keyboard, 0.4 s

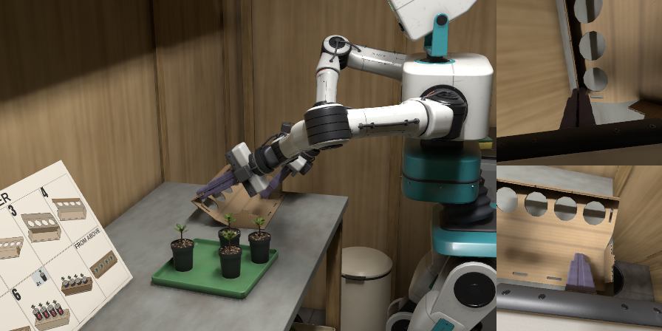R 32 662 1806, -63 76 17, 27 1 96, 0. L -133 597 1643, -83 51 23, 49 86 -13, 2. Base. Camera 681, -1 30 95, 100 3 0

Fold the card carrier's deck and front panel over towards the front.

L> a2 f4 i1 j2 x2
